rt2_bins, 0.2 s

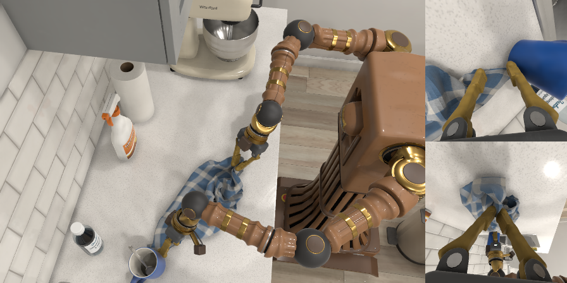R 481 179 81, 32 35 -88, -73 68 0, 3. L 647 442 28, 34 30 -89, 44 79 43, 41. Camera 487 723 1118, 7 -51 -86, -99 -14 0

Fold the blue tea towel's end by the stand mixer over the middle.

0 128 128 128 128 128 128 240 129 129 127 120 133 126 121
